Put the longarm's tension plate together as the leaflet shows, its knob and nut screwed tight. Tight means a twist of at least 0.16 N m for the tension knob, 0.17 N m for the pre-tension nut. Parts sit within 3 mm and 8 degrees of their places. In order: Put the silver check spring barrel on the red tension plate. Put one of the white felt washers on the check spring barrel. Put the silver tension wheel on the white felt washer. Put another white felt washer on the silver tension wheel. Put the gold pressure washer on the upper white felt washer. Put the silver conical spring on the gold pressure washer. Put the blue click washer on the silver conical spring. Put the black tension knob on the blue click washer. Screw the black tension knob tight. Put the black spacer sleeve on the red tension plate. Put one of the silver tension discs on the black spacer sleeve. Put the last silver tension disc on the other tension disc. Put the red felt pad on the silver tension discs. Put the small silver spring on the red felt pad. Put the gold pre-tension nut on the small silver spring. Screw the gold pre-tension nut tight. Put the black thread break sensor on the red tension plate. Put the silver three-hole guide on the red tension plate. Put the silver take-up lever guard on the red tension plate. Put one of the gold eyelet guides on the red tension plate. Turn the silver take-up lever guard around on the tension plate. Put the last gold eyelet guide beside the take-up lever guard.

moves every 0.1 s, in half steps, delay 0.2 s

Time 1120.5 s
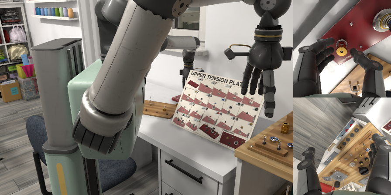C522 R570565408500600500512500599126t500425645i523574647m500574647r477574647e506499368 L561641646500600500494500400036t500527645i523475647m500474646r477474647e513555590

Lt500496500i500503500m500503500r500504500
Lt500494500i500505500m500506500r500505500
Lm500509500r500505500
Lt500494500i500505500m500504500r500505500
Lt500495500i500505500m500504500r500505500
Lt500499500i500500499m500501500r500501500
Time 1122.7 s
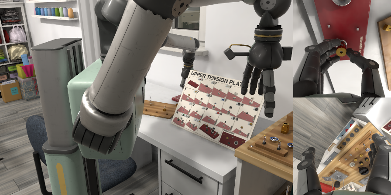C522 R570565408500600500512500599126t500425645i523574647m500574647r477574647e506499368 L561641646500600500410500456019t500517644i523488645m500480647r477489645e512550589

L496498498500586500500m500510497
L496498498500588500500t500492497i500499500r500499500
L498498498500588500500t500493498i500499501m500508498
L498498496500586500500t500494498i500498501
L498498496500586500500m500509497
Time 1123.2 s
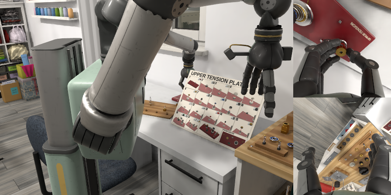C522 R570565408500600500512500599126t500425645i523574647m500574647r477574647e506499368 L560641646500600500407499537020t500517644i523488645m500480647r477489645e513545587

L498498496500588500500t500494498r500499500
L498498496500586500500t500495498
L498498496498586500500r500499501
L496498498500578500500t500493498
L496498498500566500500t500491497i500501500r500501500
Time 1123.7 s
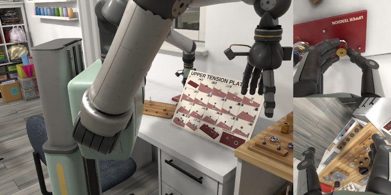C522 R570565408500600500512500599126t500425645i523574647m500574647r477574647e506499368 L561641646500600500464500593020t500519645i523486645m500481647r477487645e515540584

L496498496500550500500
L496498498500534500500m500509498
L496498498500522498500
Lt500492497m500508498
Li500499500
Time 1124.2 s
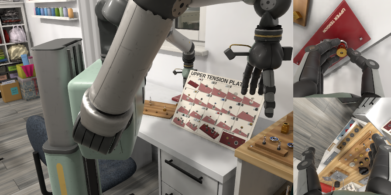C522 R570565408500600500512500599126t500425645i523574647m500574647r477574647e506499368 L561641646500600500513500599020t500518645i523487645m500481647r477488645e517538582

Lt500493498r500499500
hold
L496498496500504500500t500494498i500499500
L496500496500512500500
L496500498500526500500
L496498498500540500500t500493497
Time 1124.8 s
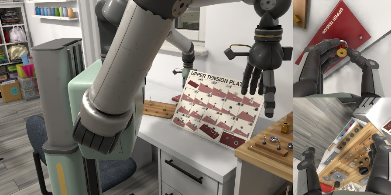C522 R570565408500600500512500599126t500425645i523574647m500574647r477574647e506499368 L561641646500600500519500598020t500519645i523486645m500481647r477487645e517538582

L498498498500554500500t500492497i500501500
L498498498500570500500
L496498498502580500500t500490497m500508497r500501500
L496498498502582500500
L496498498500584500500
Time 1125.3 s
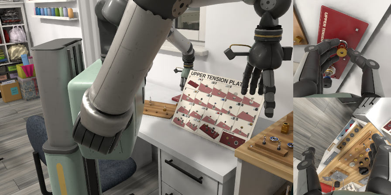C522 R570565408500600500512500599126t500425645i523574647m500574647r477574647e506499368 L561641646500600500564500577020t500519645i523487645m500481647r477487645e519537580

L496498496500584500500t500491497
L496498496500584500500
L496498496500584500500t500492497
L496498496500582500500m500507498r500499500
L496498498500582500500t500492498e524516493
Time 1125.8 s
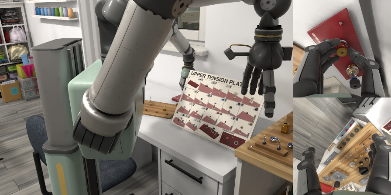C522 R570565408500600500512500599126t500425645i523574647m500574647r477574647e506499368 L561641646500600500600500508020t500519645i523487645m500482647r477488645e523536578

L496498498500584500500
L496500498500584500500
L496500498500584500500i500499500
L496498498500582500500t500494498
L496498498500576500500t500495498
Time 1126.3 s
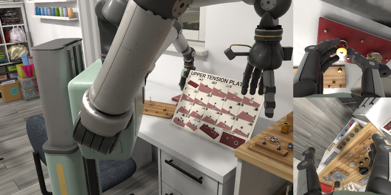C522 R570565408500600500512500599126t500425645i523574647m500574647r477574647e506499368 L561641646500600500576500435020t500519645i523487645m500481647r477487645e528539576

L496498498500564498500t500496499m500507498r500499501
L496498498500548498500i500499501
L496498498500534500500
L496498498500520500500i500499500m500507498
Lt500497499m500506498
